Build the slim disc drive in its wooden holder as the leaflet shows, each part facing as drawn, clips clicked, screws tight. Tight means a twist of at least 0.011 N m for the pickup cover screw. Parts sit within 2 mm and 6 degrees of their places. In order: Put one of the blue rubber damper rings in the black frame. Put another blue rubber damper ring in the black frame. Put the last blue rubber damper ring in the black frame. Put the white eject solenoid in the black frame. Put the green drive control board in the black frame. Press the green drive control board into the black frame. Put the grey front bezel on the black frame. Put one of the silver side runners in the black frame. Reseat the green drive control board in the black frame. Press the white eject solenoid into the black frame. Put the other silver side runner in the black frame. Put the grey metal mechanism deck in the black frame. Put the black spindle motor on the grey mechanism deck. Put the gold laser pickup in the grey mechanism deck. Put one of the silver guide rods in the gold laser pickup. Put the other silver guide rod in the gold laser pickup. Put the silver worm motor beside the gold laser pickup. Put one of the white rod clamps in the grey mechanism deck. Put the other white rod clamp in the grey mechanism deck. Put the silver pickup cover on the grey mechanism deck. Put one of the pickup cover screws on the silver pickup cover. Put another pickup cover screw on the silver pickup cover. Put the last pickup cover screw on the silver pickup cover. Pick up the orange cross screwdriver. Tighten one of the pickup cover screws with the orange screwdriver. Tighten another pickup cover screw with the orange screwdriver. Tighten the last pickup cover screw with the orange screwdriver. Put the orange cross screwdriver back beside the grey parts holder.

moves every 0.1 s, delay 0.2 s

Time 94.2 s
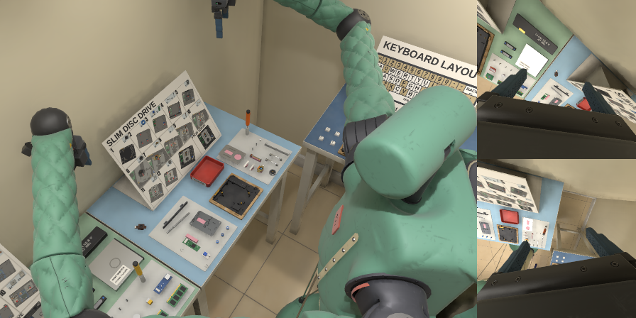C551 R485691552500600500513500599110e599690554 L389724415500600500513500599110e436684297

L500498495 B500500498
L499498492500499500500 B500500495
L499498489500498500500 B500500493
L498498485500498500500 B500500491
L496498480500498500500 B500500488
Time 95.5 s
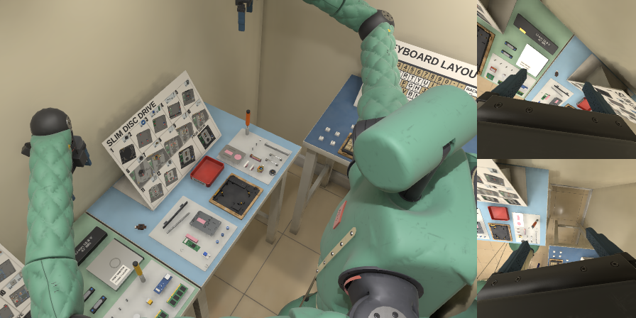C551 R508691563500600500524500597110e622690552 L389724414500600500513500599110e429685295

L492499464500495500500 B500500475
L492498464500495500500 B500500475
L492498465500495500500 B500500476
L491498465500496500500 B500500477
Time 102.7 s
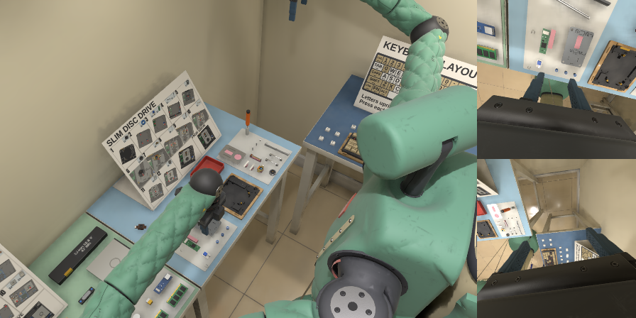C551 R551691577500600500543500590110e660690543 L480770405500600500552500586047e423716293

L504503499
L501501499500500500503
L500499499
hold
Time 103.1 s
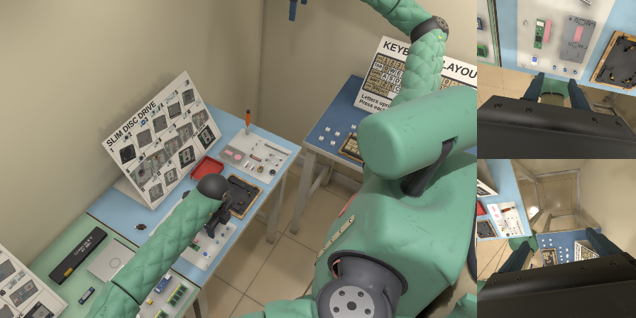C551 R551691577500600500543500590110e660690543 L483774405500600500553500585047e423718294

L501498498501500500495
hold
hold
L500499499
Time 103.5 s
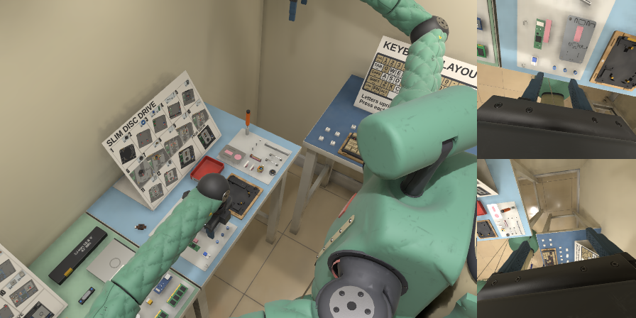C551 R551691577500600500543500590110e660690543 L483774405500600500553500585045e423718294

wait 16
L501500499500499500503
L501501499500497500496
L501503498500493500500
L501504498500490500490
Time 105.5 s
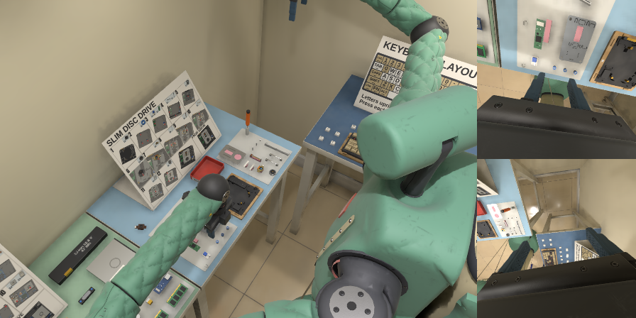C551 R551691577500600500543500590110e660690543 L483774405500600500552500585045e423718294

L501506498500487500500
L501507498500486500497
L500508497500485500500
L500507498500484500496
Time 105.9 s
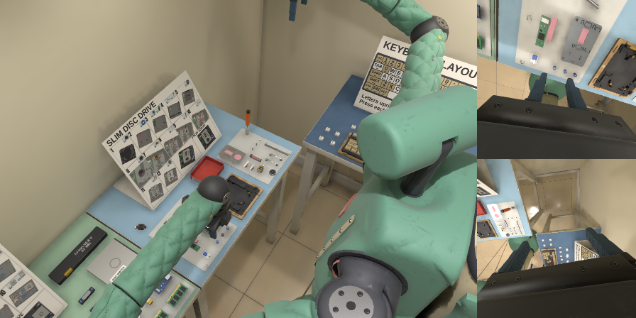C551 R551691577500600500543500590110e660690543 L483776404500600500538500592035e424721293

L500507498500485500500
L501508498500485500496
L500508497500485500500e502507500
L500507497500485501497
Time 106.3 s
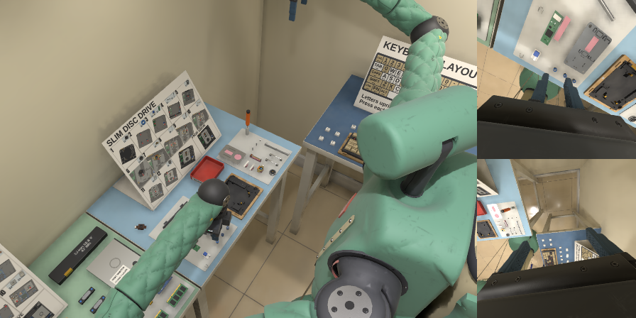C551 R551691577500600500543500590110e660690543 L483780404500600500517500599027e425725292

L500507497501485501500
L501508497501485500497
L500506497500486500500
L501505498500488500500
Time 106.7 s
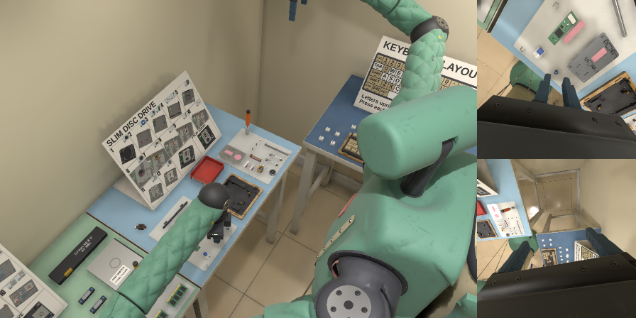C551 R551691577500600500543500590110e660690543 L483784403500600500495500600021e426728290

L501503499500492500500
L501502499500495500500
hold
L501500498
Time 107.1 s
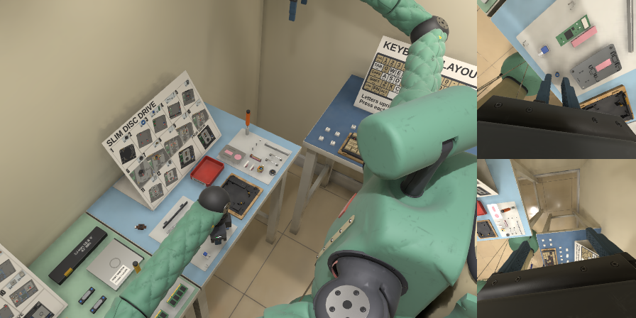C551 R551691577500600500543500590110e660690543 L483786403500600500480500598021e427731290

L501499498
hold
hold
hold
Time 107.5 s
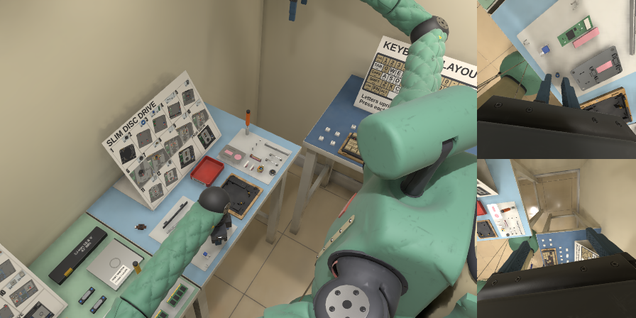C551 R551691577500600500543500590110e660690543 L483786403500600500478500598021e427731290

L500500499500500500503
L500501499500500500496
L500503499
L500504499
L500505500
L500506500
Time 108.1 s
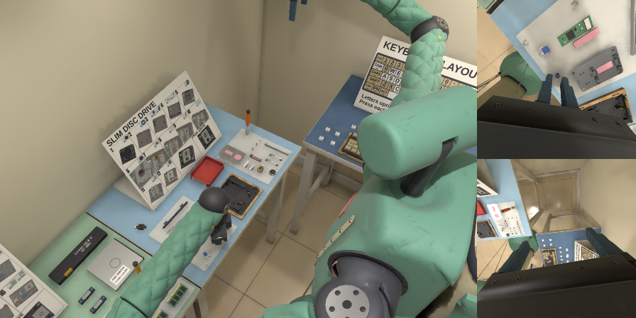C551 R551691577500600500543500590110e660690543 L483788403500600500478500598017e427732290

L500505500
L500504499
L501502499
L501501499
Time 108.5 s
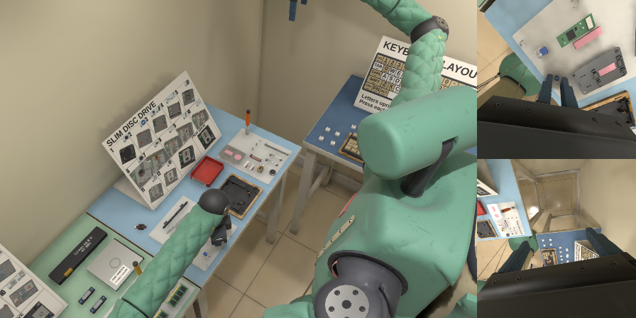C551 R551691577500600500543500590110e660690543 L483790403500600500478500598017e428733290

hold
hold
hold
L500500499500499500500
hold
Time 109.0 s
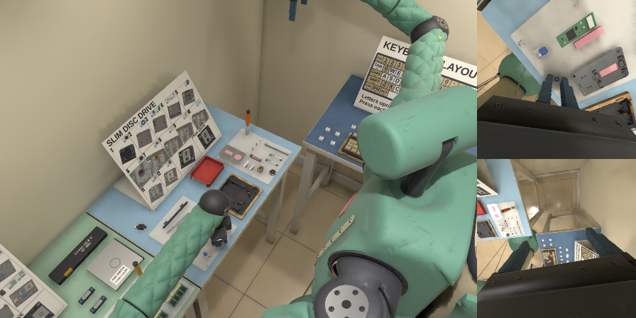C551 R551691577500600500543500590110e660690543 L483791403500600500478500598017e428733290

hold
L500499499501500500497
hold
L501499499500500500497
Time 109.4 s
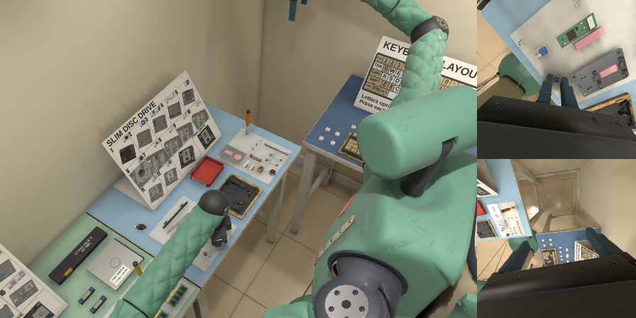C551 R551691577500600500543500590110e660690543 L483791403500600500477500597014e428733290

hold
L500499499500500500497
L500499499
L500499499500500500497
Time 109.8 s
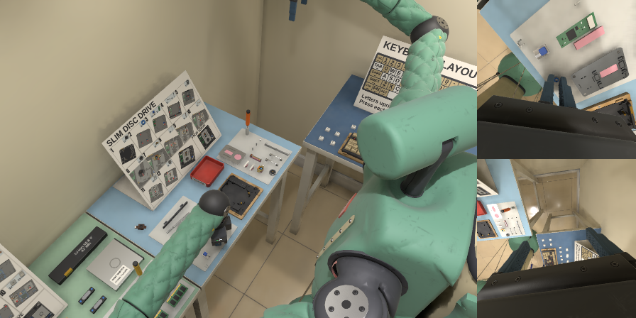C551 R551691577500600500543500590110e660690543 L483791403500600500477500597008e428734290

hold
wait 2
L501498499
L502498498
hold
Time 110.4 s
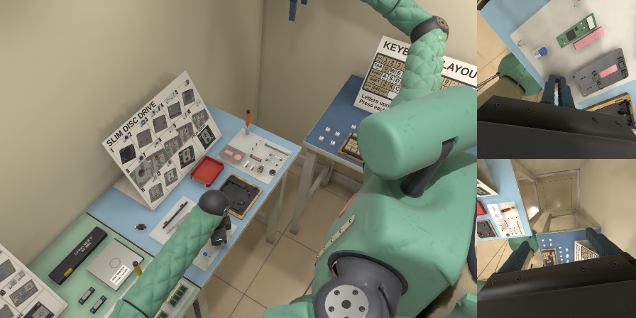C551 R551691577500600500543500590110e660690543 L483791403500600500477500597008e428734290

L501499498500500500506
hold
hold
hold
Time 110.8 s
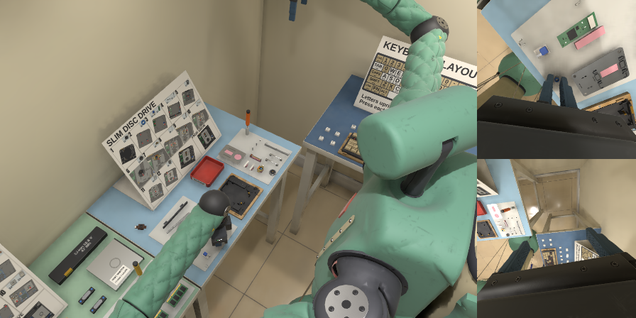C551 R551691577500600500543500590110e660690543 L483791403500600500477500597014e428734290

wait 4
L500498499
L500498500
hold
L500499499
hold
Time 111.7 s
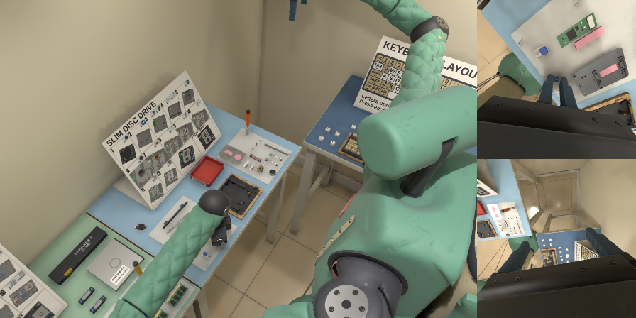C551 R551691577500600500543500590110e660690543 L483791403500600500477501597014e428733290

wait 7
L500499499501500500497
L500499499501500500496
L501499499500500500509
L501499499500500500497
hold
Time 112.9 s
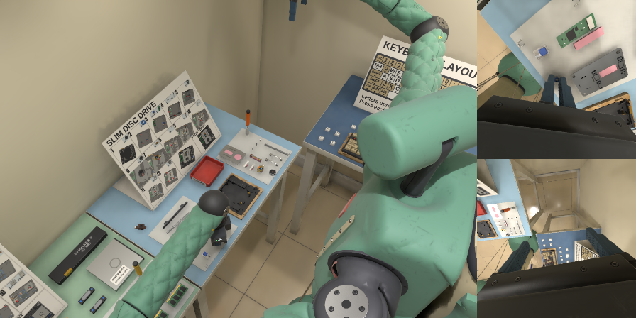C551 R551691577500600500543500590110e660690543 L483791403500600500477500597010e428733290

L500499499500500500497
L500499498500500501497
hold
L501499499500500500500
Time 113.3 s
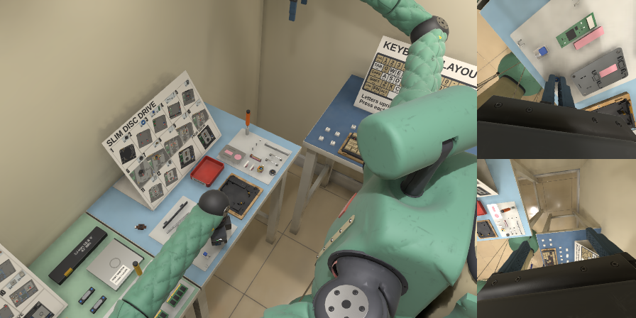C551 R551691577500600500543500590110e660690543 L483791403500600500477500597008e428733290

L501499499500500500509
hold
L500499499
hold
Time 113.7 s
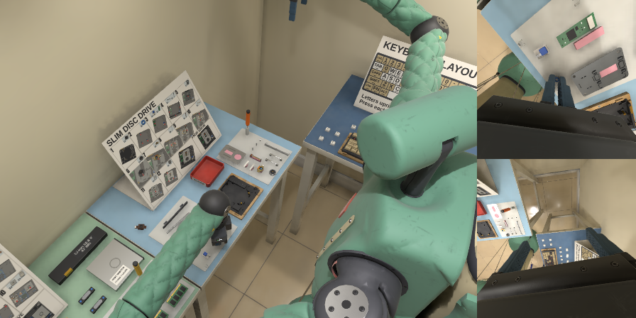C551 R551691577500600500543500590110e660690543 L483791403500600500477500597008e428733290

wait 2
L501498499
L501496499
L501494499
L502492500
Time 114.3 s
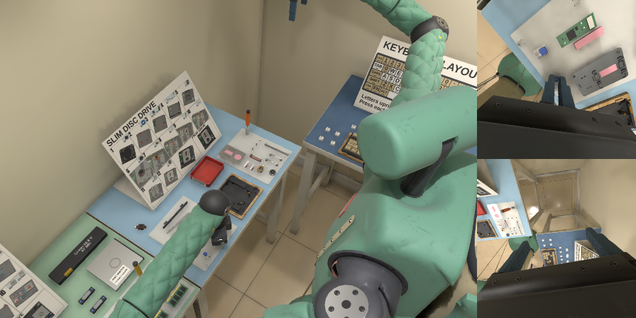C551 R551691577500600500543500590110e660690543 L483791403500600500477500597008e428733290

L504490504
L507488509
L510488515
L514489521499501500500
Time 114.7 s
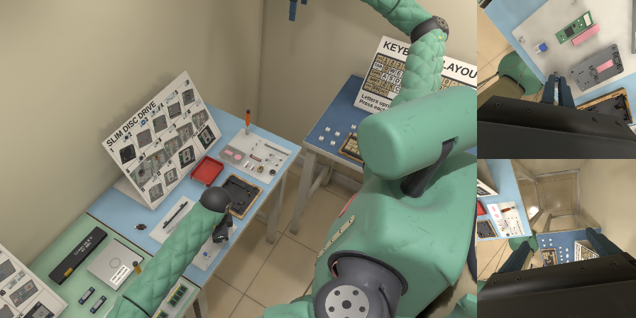C551 R551691577500600500543500590110e660690543 L484787405500600500478500597008e427732293

L515492524497501500500
L516494526495500501500
L516497527494500502500
L516499527494500502500
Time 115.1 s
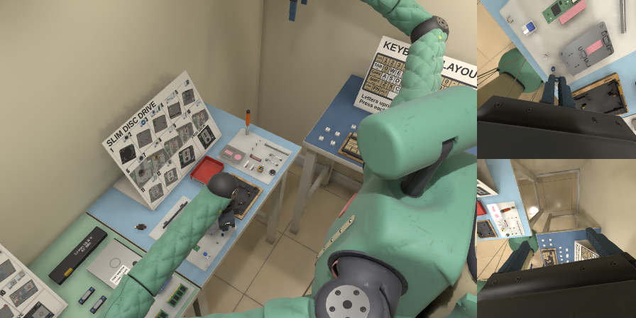C551 R551691577500600500543500590110e660690543 L490784415499600496478504597008e426733309

L515500527494500501500
L515500527494500501500e503487552
L515499526493500502500e502475555
L514499524494500502500e503469552
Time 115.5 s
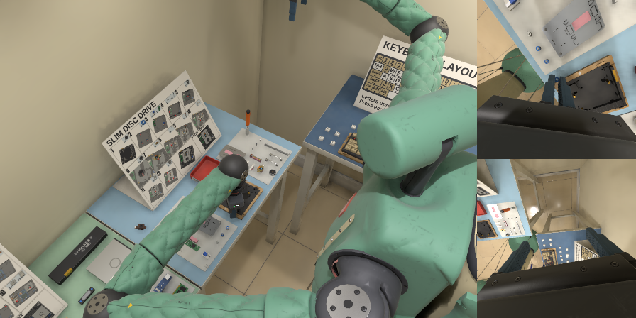C551 R551691577500600500543500590110e660690543 L496784427497599486478513597008e427731330

L513501522495500501500e504472546
L510503517496500501500e506483535
L507504511
L505504506499500500500
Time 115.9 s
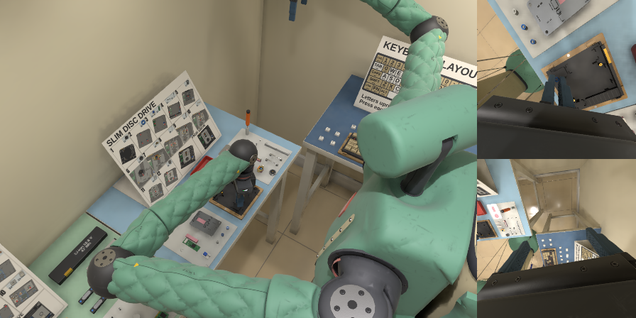C551 R551691577500600500543500590110e660690543 L501786437495597478478520595008e428720348

L502504502
L501502501
hold
hold
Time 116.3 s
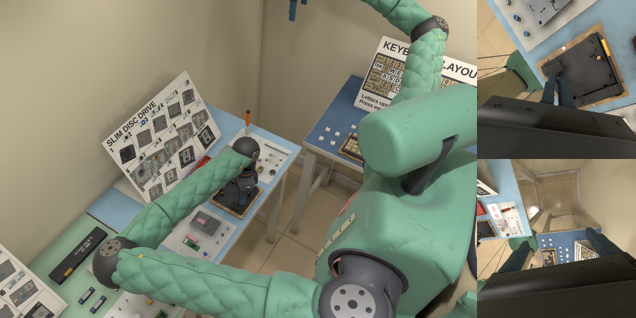C551 R551691577500600500543500590110e660690543 L502787439495597477477521595008e430721351

L501499499
hold
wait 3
L501499499
L501500499
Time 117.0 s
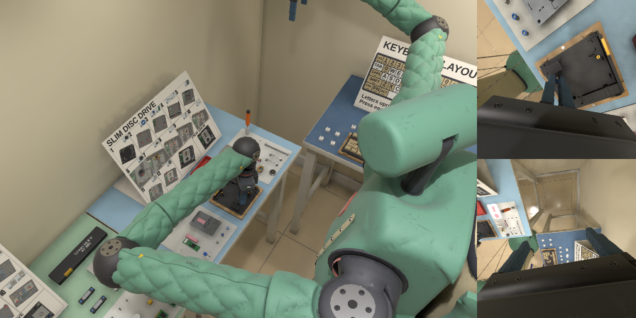C551 R551691577500600500543500590110e660690543 L502788439495597477478521595008e430721351

L500501499
L500501498
L501501498
hold
L501500499
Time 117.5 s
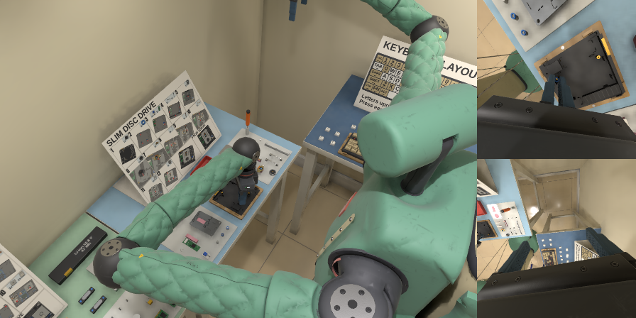C551 R551691577500600500543500590110e660690543 L502788439495597477478521595008e430722351

L500500499
hold
L500500498
hold
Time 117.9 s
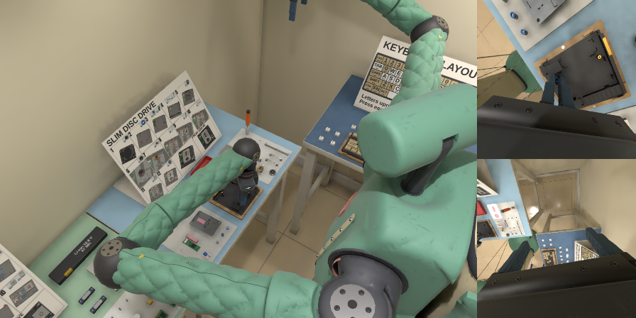C551 R551691577500600500543500590110e660690543 L503789439495597477478521595008e430722351

hold
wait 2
L501499500
hold
hold
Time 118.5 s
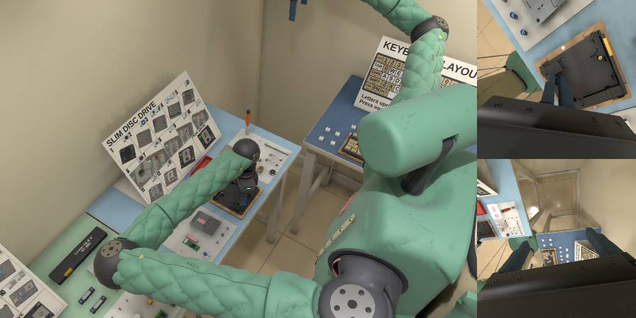C551 R551691577500600500543500590110e660690543 L503789439495597477478521595008e430722351

L500499499
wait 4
L501499499
L501500499
hold
L500500499
hold
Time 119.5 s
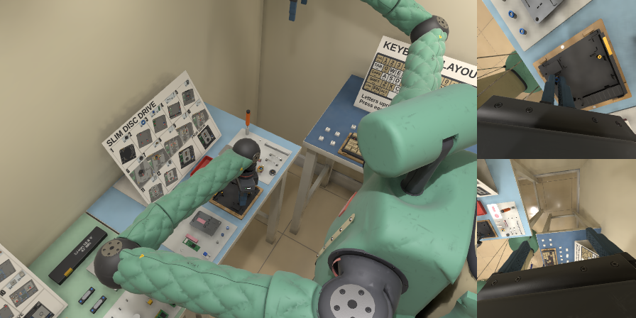C551 R551691577500600500543500590110e660690543 L503790439495597477478521595008e430722352

L500500499
hold
hold
hold
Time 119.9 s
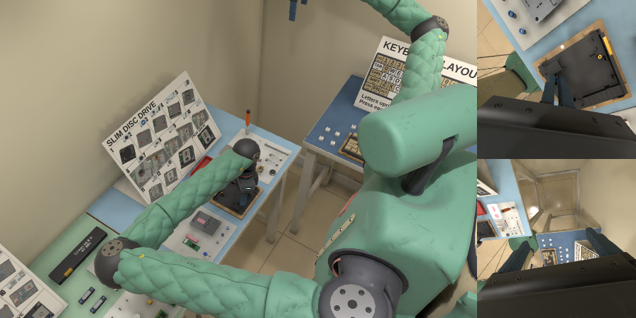C551 R551691577500600500543500590110e660690543 L503790439495597477478521595008e430722352

hold
L500500498
hold
hold
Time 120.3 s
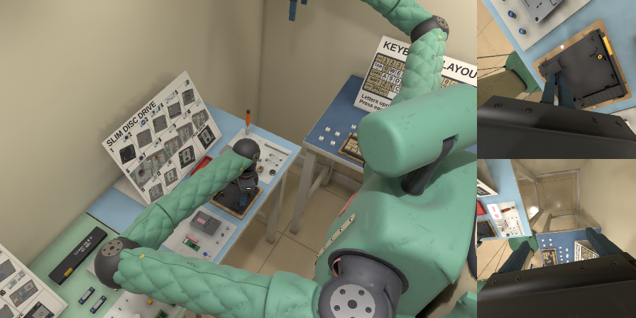C551 R551691577500600500543500590110e660690543 L503790439495597477478521595008e430722352

L500500498
hold
hold
L500499498
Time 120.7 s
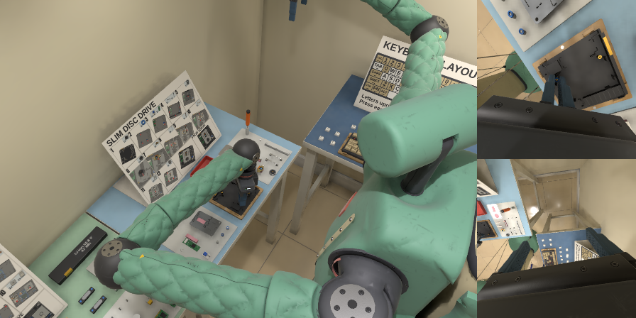C551 R551691577500600500543500590110e660690543 L502790439495597477478521595008e430722351

hold
hold
hold
L500499499500500500514
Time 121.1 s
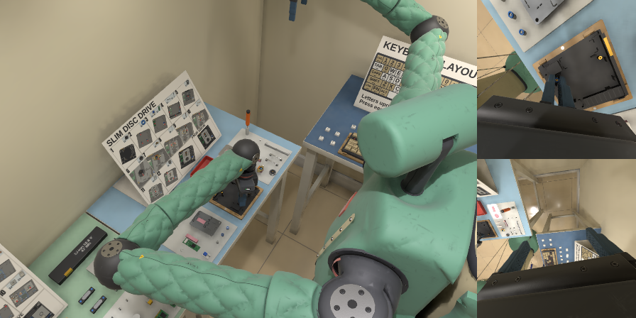C551 R551691577500600500543500590110e660690543 L502790439495597477478521595008e430722351

L500499499500500500505
hold
hold
hold
hold
